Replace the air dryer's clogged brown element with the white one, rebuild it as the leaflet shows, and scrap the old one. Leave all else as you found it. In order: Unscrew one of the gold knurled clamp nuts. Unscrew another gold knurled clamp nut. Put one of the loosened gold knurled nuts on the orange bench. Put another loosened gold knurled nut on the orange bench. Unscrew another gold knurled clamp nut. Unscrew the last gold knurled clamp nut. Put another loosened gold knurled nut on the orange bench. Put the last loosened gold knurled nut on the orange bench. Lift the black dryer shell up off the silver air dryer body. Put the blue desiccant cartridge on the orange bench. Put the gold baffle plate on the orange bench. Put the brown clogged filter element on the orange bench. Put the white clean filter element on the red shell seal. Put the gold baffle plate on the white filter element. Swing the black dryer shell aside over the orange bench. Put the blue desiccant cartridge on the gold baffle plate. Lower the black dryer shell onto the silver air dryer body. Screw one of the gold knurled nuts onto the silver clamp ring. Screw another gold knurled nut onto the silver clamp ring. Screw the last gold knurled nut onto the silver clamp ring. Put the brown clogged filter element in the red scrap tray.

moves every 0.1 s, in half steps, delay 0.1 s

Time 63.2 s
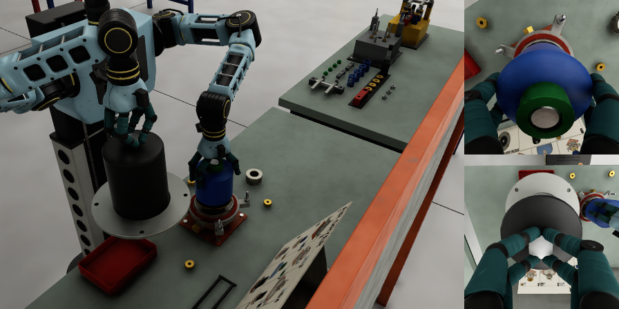C537 R452631426500600500556500583002t519491630i519509627m481508627r481491628e381603417 L493695475500600500586499550107t519568631i519444631m481446631r481566631e510619547

Lt500441499i500570483m500569481r500419487
L496496504t500442496i500577476m500575474r500418481
L496492504i500578475m500576473
Rt500505499 L505472510m500575474
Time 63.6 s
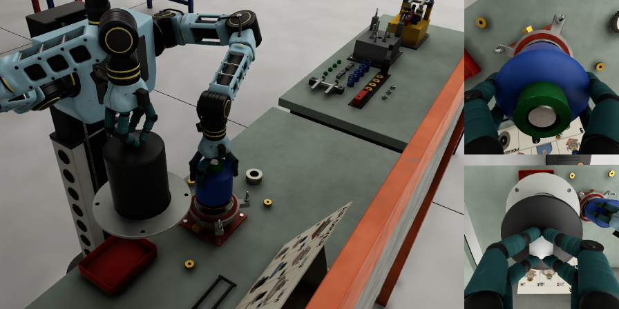C537 R453631426500600500556500583002t519491630i519509628m481508627r481491628e381603417 L493694475500600500586500550098t520558632i519444632m481447632r481557633e510619547

Rt500508499 L517444517
Rt499511497 L547436534
Rt497515495 L579448554
R499486510t496517493 L606476569
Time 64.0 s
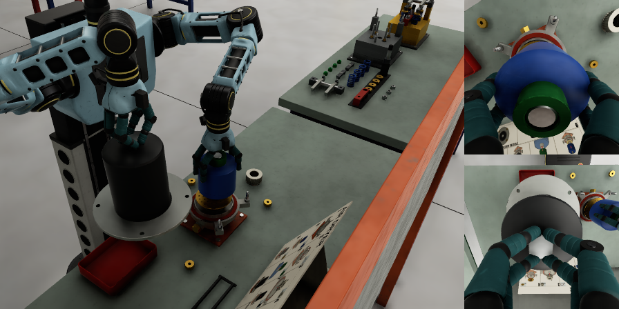C537 R452631425500600500556500583002t520492632i519510628m481508627r481491628e381603417 L497689477500600500586500550098t521557632i519443632m481446632r481556633e511617550

Rt495519490i500482489 L621492576r501424481
L623510576
L621522574
Rt498502497 L612538573
